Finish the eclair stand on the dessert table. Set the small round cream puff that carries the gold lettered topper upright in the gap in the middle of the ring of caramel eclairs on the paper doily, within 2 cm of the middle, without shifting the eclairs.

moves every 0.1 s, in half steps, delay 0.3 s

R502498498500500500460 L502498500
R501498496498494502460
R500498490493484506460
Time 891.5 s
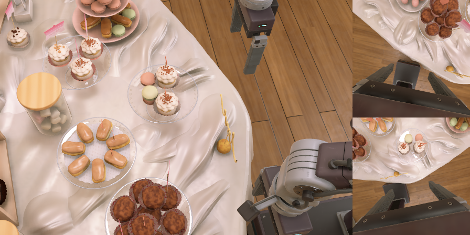C560 R537671391500600500482500598110e593578372 L545688299500600500483500598110e597586283

R497500484489474508460
R496502480484464511482 L504498497
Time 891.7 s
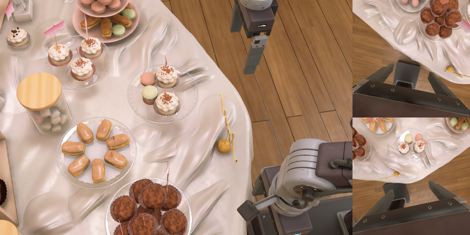C560 R537671391500600500481500598109e593578372 L545688299500600500483500598110e597586283

R496506478482458514500
R495508476480456514500
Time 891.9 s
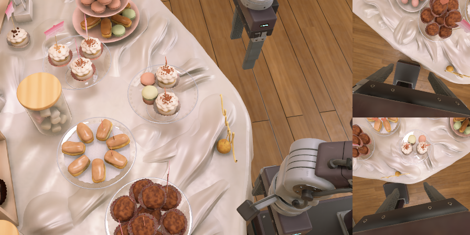C560 R536671389496600494469504595059e594578372 L545688299500600500483500598110e596586283

R495512475480454514500
R497516474480454514500
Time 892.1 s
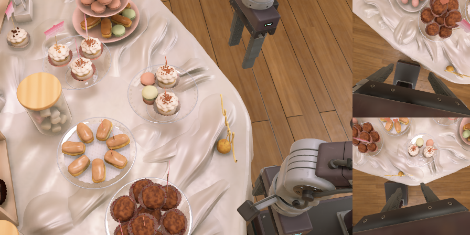C560 R536672388494599488457508590060e594578373 L545688299500600500483500598110e597586283

R497520474480454514500
R497522476480454514500
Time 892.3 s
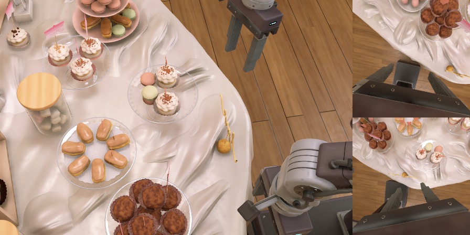C560 R535673384491597478439512578060e593579375 L545688299500600500483500598110e597586283

R497524476481454516500
R499528476481454516500
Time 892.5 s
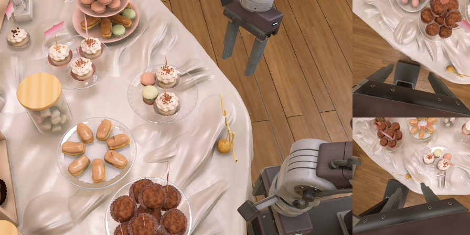C560 R534676382491595469426514566060e591580377 L545688299500600500483500598110e597586283

R499532476480454514500
R499536476480454514500
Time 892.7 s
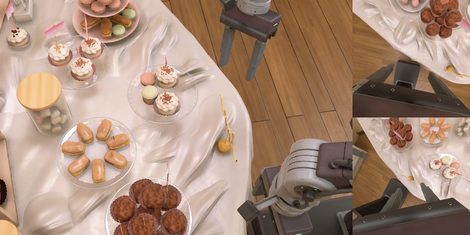C560 R534678380491593463418514555060e589582380 L545688299500600500483500598110e597586283

R499540476480456514500
R501544475480456514500
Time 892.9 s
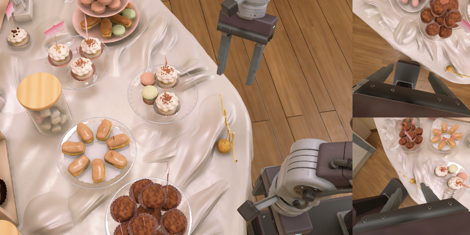C560 R534681378494589455409513539060e585585383 L545688299500600500483500598110e597586283

R501546475480456514500
R501546477483456516500
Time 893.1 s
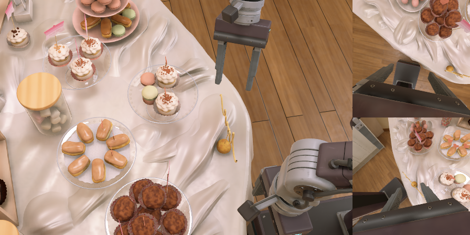C560 R533686375497586448403511523060e580590385 L545688299500600500483500598110e597586283

R500540482486464513500
R502530487489474508500
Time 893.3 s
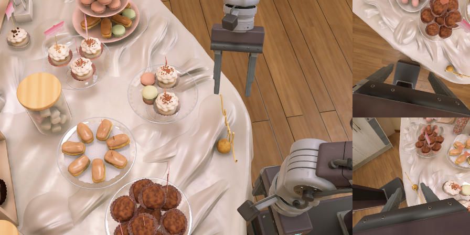C560 R533692372504581441400506502060e575595388 L545688299500600500483500598110e597586283

R502516491493486506500
R501506496
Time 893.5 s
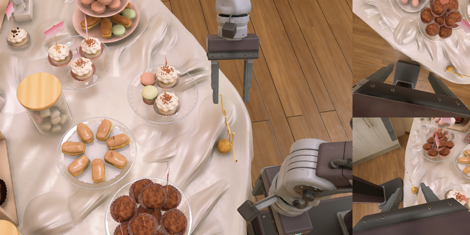C560 R533696371508578438401502489060e571601390 L545688299500600500483500598110e597586283

hold
hold
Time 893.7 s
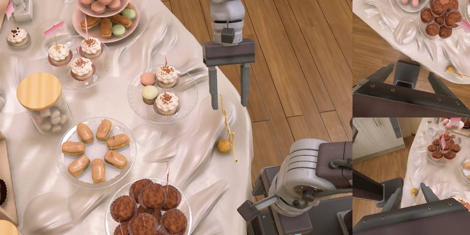C560 R533698370510576436401500485060e569604391 L545688299500600500483500598110e597586283

hold
hold
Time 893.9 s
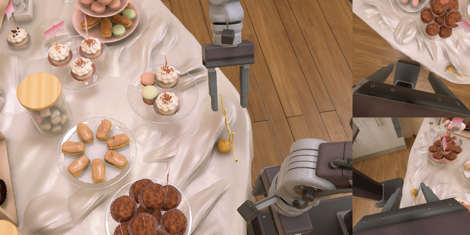C560 R533698370509577436401500485060e569604391 L545688299500600500483500598110e597586283

hold
R504496497
hold
R504496497
hold
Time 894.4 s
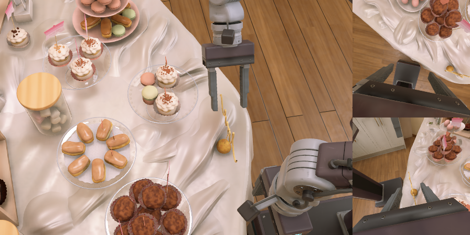C560 R533698370509577436401500485060e569604391 L545688299500600500483500598110e597586283

hold
R504502499
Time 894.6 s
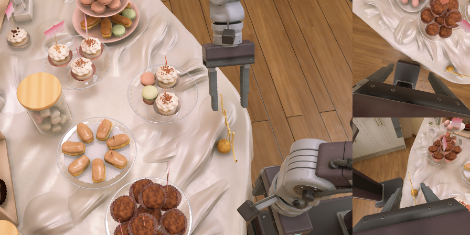C560 R533698370509577436401500485060e569603391 L545688299500600500483500598110e597586283

R507516493
R509534486
R509556476
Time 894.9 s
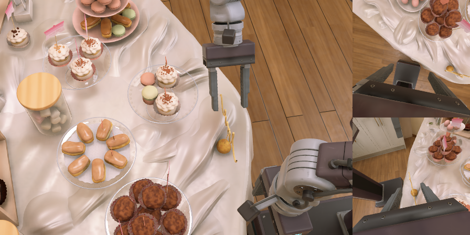C560 R533698370509577436401500485060e569603391 L545688299500600500483500598110e597586283

R510568469
R509564472
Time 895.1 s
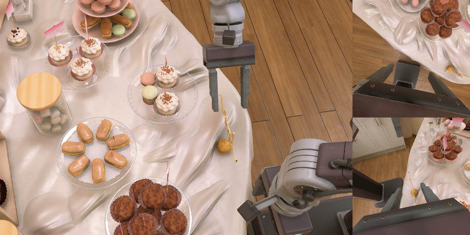C560 R534702369509576436401500485060e568605391 L545688299500600500483500598110e597586283

R505552476
R504540481
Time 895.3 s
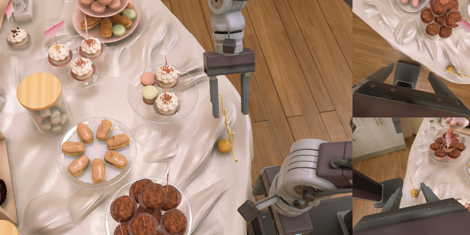C560 R535709365510576436401500485060e565609390 L545688299500600500483500598110e597586283

R505528485
R504514491
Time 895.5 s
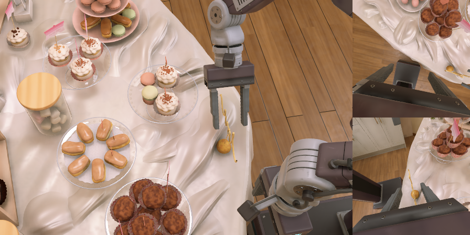C560 R535715363510576436401500485060e563612390 L545688299500600500483500598110e597586283

hold
hold
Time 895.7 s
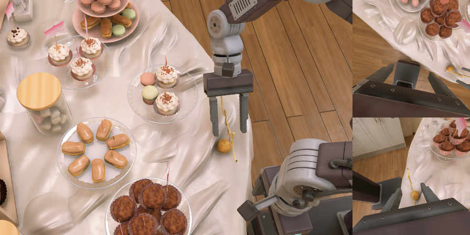C560 R535718362510576436401500485060e562614390 L545688299500600500483500598110e597586283

hold
R500498500500500500460
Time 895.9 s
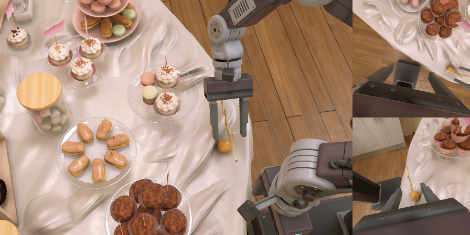C560 R536719361509577436401500485060e562614390 L545688299500600500483500598110e597586283

R500498500500500500460
R502498498500500500460
R504498497502500500460
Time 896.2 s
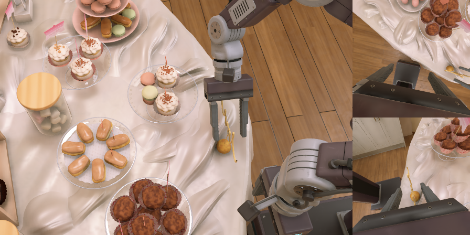C560 R535719361509577436401500485060e562614390 L545688299500600500483500598110e597586283

R502498498502500502481
R502498500
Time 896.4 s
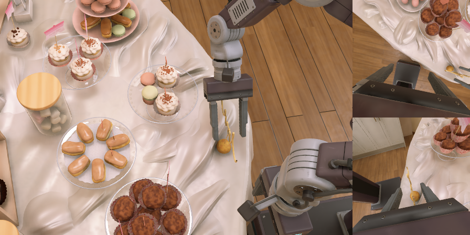C560 R535719361510576436401500485019e562614390 L545688299500600500483500598110e597586283

hold
hold
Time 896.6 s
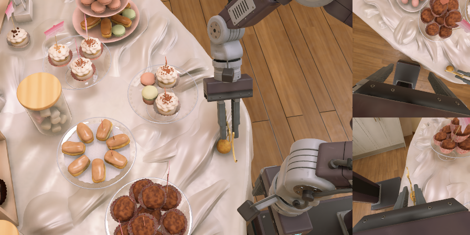C560 R535719361510577437401500485018e562614389 L545688299500600500483500598110e597586283

R502484498
R502458498
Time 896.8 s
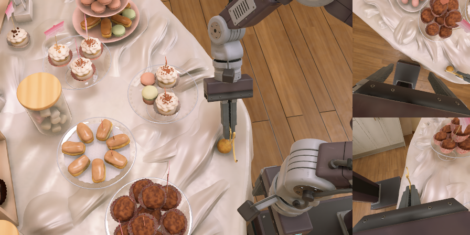C560 R535719361509577437401500485003e562614389 L545688299500600500483500598110e597586283

R504432497
R506410499
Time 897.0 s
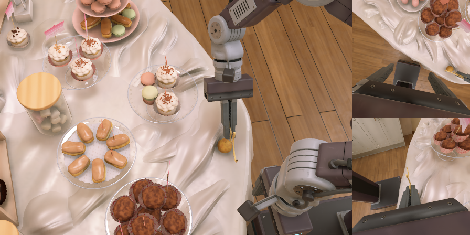C560 R535718361509577437401500485003e562613389 L545688299500600500483500598110e597586283

R506410499498498498500
R504428497
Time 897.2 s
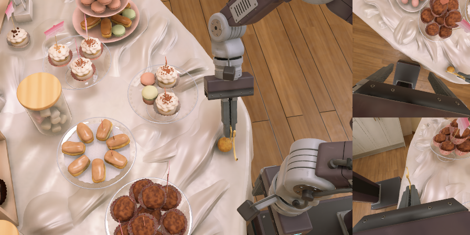C560 R535714361509577437401499486003e565608388 L545688299500600500483500598110e597586283

R502456498
R502480498
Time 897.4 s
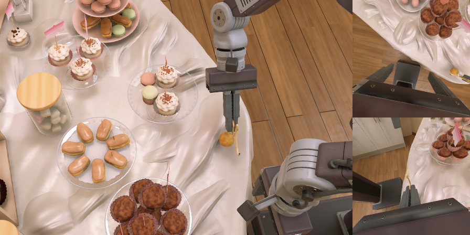C560 R536702361509577437401499485003e568602387 L545688299500600500483500598110e597586283

hold
hold
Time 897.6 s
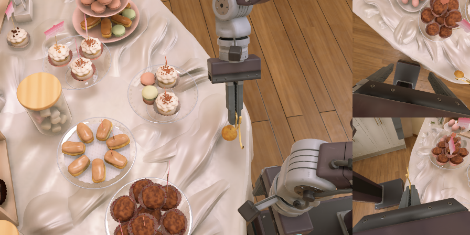C560 R536697361509577437401500485003e570599386 L545688299500600500483500598110e597586283

hold
R480486494500510500500
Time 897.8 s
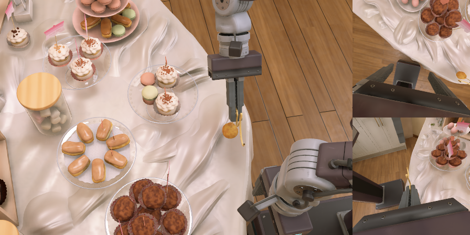C560 R536696361510577437401500485003e570599386 L545688299500600500483500598110e597586283

R457472490500520500500
R434460487500528502500
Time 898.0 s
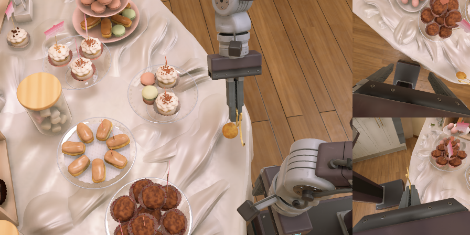C560 R535696361509577436401500486003e570599386 L545688299500600500483500598110e597586283

R421456485500534502500
R415456485500538502500
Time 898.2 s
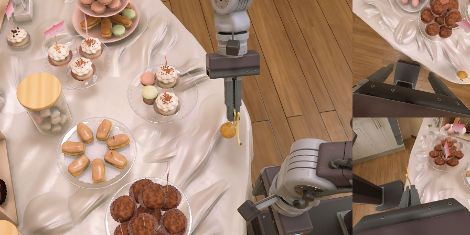C560 R531694360506577436400500491003e570598385 L545688299500600500483500598110e597586283

R413458483500538502500
R411462483498538502500
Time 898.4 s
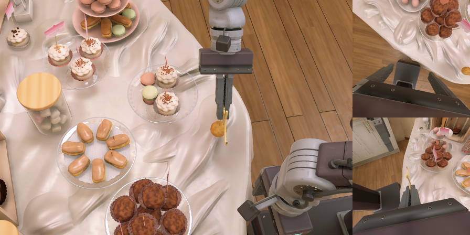C560 R523689359498577436400500503003e571597383 L545688299500600500483500598110e597586283

R409468484498538502500
R407474484498540502500
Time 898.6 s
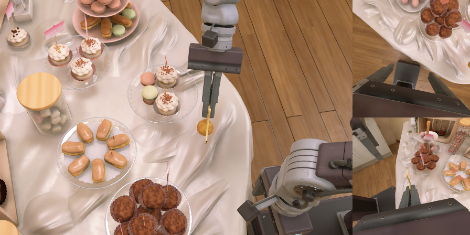C560 R514685357489577437401500517003e571597381 L545688299500600500483500598110e597586283

R405478483500540502500
R405486483500538502500
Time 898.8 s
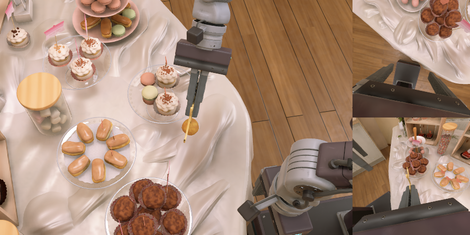C560 R502681355479577440406500533003e569597380 L545688299500600500483500598110e597586283

R403492485500538502500
R403496485500540502500
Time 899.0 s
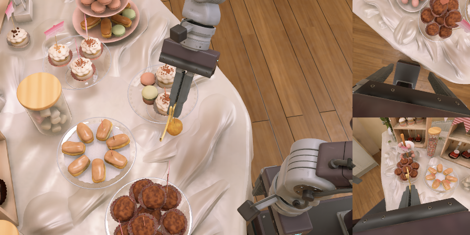C560 R494680354472577442410500543003e568599378 L545688299500600500483500598110e597586283

R401496485500540502500
R401498485500538502500
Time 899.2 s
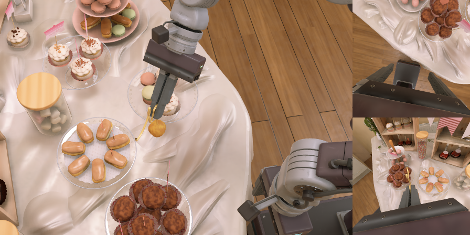C560 R481679352464577448418500557003e565602376 L545688299500600500483500598110e597586283

R403502487501538504500
R416516491501540504500
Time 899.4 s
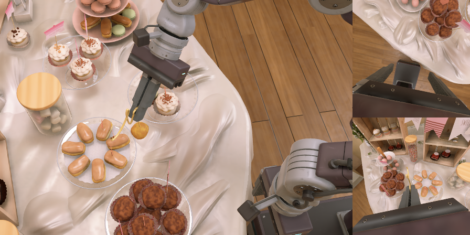C560 R473679351458577452425500566003e561606373 L545688299500600500483500598110e597586283

R433528493499538504500
R456534497500530502500
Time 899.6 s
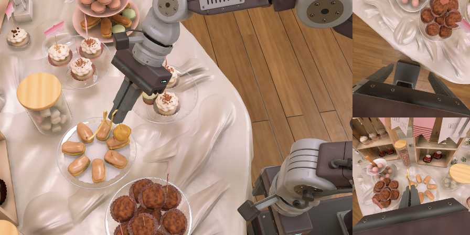C560 R461680349451577460437500577003e557612370 L545688299500600500483500598110e597586283

R478534500500522502500
R492522502
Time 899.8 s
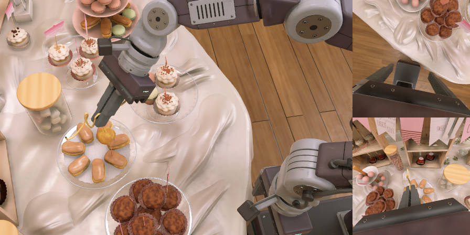C560 R456682349447577465445500583003e555618368 L545688299500600500483500598110e597586283

R500508500500504502500
hold
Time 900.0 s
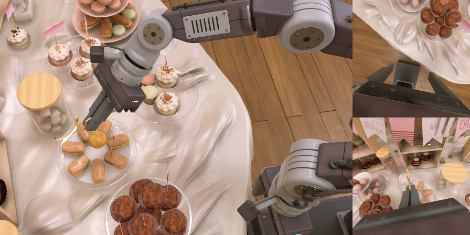C560 R452687349443576470453500588003e554620366 L545688299500600500483500598110e597586283

hold
hold
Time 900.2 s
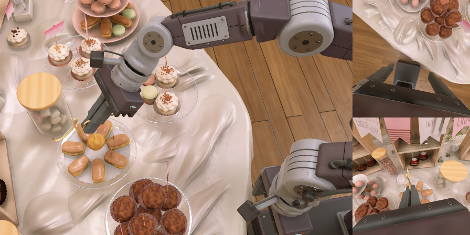C560 R452688349443576470454500589003e554621366 L545688299500600500483500598110e597586283

R496518503
R491540504
R493552504
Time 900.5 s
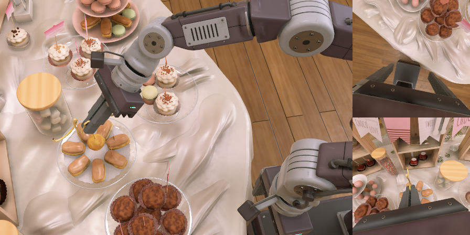C560 R452688349443576470454500589003e554621366 L545688299500600500483500598110e597586283

R496546503
R502532502
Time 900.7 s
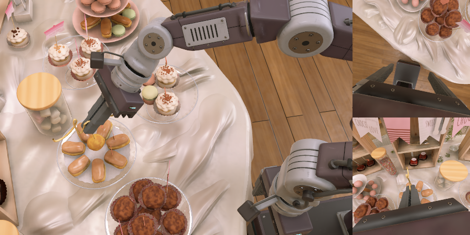C560 R452690349443577470453500588003e552625366 L545688299500600500483500598110e597586283

R504520499
R504508499
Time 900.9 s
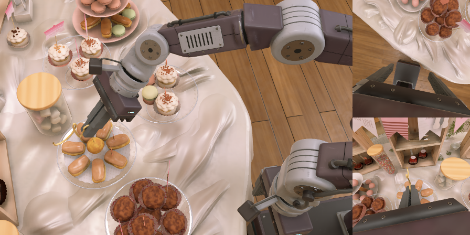C560 R450697350443576470453500588003e551629367 L545688299500600500483500598110e597586283

hold
hold
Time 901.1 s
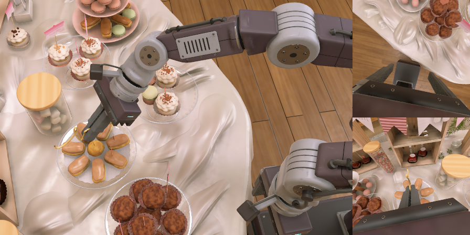C560 R450699350443576470454500589003e551630367 L545688299500600500483500598110e597586283

hold
R504498497500500500540
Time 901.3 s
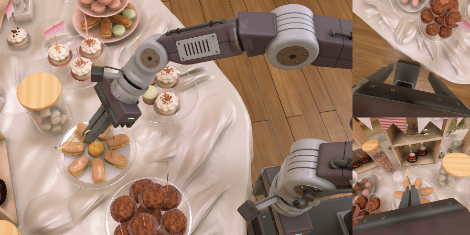C560 R450700350443576470454500589003e551631367 L545688299500600500483500598110e597586283

R504498497500500500540
R504498499500500500540
R504498499500500500540
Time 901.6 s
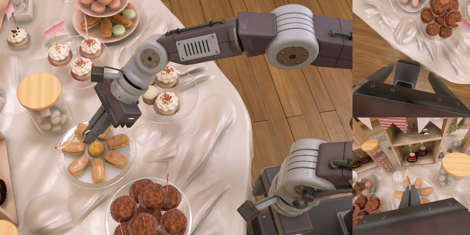C560 R450700350443576470454500589003e551631367 L545688299500600500483500598110e597586283

hold
hold
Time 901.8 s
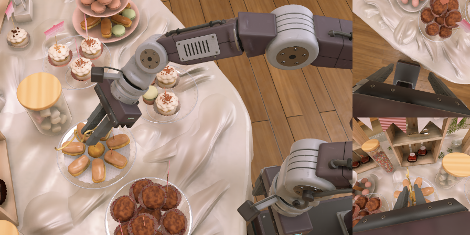C560 R450700350443576470454500589043e551631367 L545688299500600500483500598110e597586283

hold
hold
